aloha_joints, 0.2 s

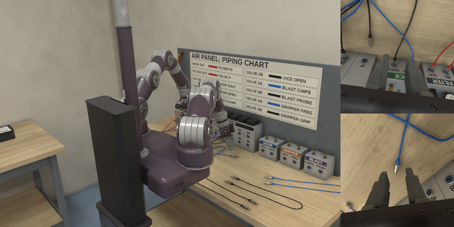R joints -34 64 17 51 -23 48 97, 545 64 65, 20 -21 -96, 73 68 0, 32. L joints 22 52 2 83 12 29 -34, 565 370 136, 25 -1 -97, 3 100 0, 32. Torso joints 796. Base. Camera -620 -929 802, 58 74 -34, 77 -63 -6
[0.386, 0.909, 0.039, 1.456, 0.207, 0.515, -0.586, 0.34, -0.598, 1.110, 0.289, 0.898, -0.397, 0.837, 1.686, 0.34, 0.796, 0.000, 0.000, 0.000]

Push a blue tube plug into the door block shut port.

[0.386, 0.910, 0.039, 1.454, 0.207, 0.516, -0.586, 0.34, -0.593, 1.119, 0.290, 0.892, -0.396, 0.828, 1.687, 0.34, 0.796, 0.000, 0.000, 0.000]
